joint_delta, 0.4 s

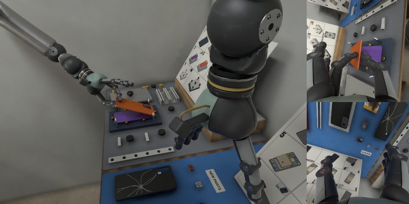R joints 120 46 -124 132 -68 7 81, 398 -219 193, 0 0 -100, 0 100 0, 126, tips 0 -75 145, 23 74 147, 0 74 147, -23 74 147. L joints 71 88 -120 119 -1 19 75, 404 244 99, 39 -77 -50, -61 19 -77, 0, tips 0 10 146, 23 -82 143, 0 -7 146, -23 -81 144. Torso joints 759. Base. Camera 188 -349 464, 46 71 -53, 82 -57 -5

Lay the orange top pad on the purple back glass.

Rt500500500i500500500m500500500r500500500 L454467479459560512481501t500495498i500493496m500507497r500494496 B500500500
